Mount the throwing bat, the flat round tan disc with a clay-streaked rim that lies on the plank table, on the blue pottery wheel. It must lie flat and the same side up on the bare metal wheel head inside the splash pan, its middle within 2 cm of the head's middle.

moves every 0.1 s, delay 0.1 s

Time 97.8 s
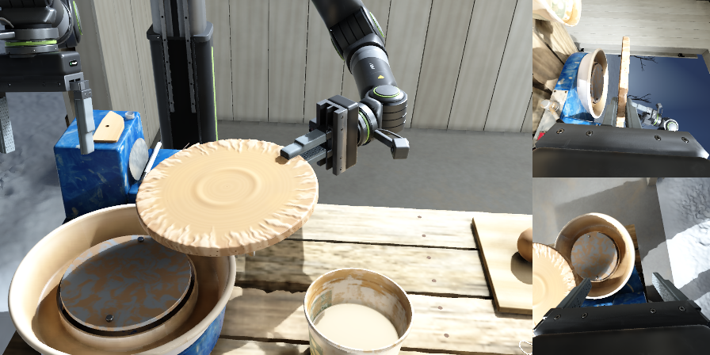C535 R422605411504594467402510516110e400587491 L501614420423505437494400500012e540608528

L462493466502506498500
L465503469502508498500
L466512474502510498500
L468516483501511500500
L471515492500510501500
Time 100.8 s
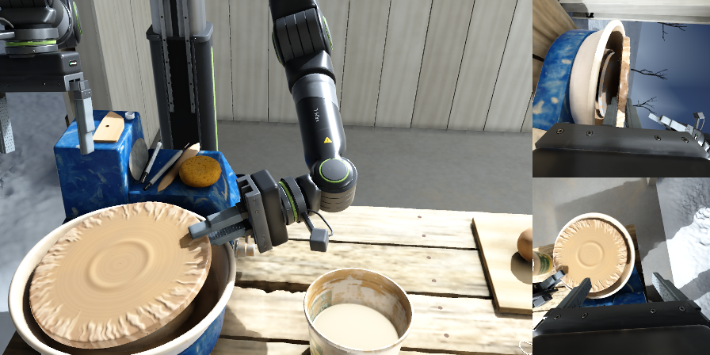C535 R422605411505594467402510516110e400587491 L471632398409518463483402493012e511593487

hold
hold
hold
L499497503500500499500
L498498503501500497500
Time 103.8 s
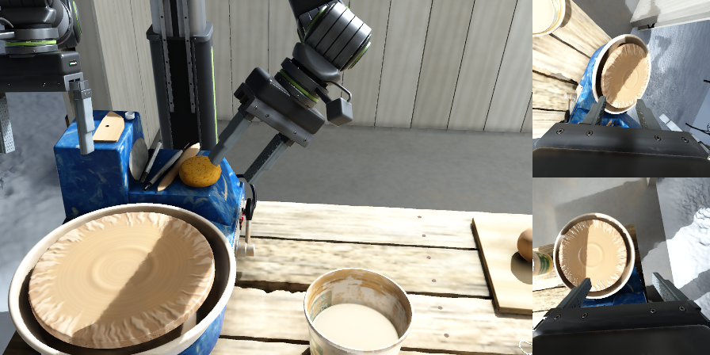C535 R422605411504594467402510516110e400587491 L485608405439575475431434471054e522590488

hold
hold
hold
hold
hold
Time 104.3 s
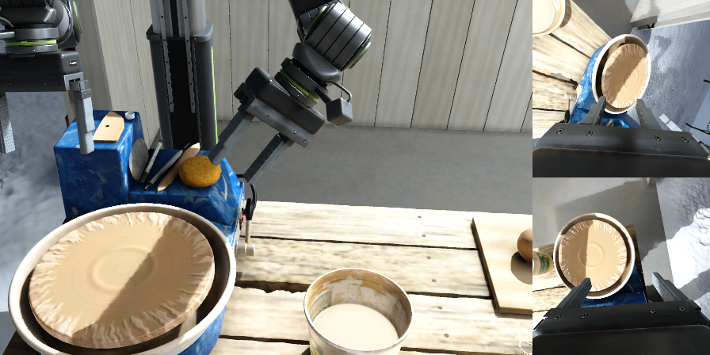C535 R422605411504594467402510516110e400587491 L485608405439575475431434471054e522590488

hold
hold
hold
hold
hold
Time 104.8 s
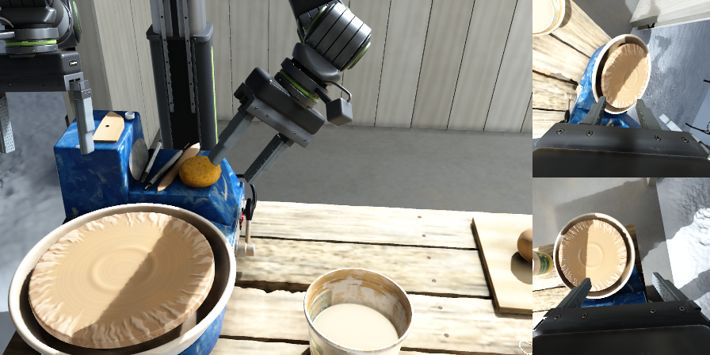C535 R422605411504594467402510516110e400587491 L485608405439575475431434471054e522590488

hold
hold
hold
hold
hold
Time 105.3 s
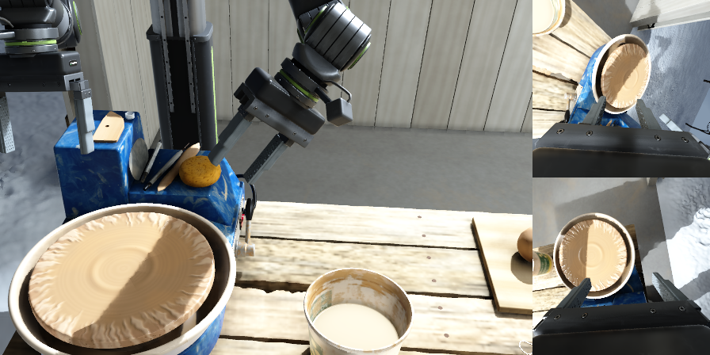C535 R422605411505594467402510516110e400587491 L485608405439575475431434471054e522590488

done
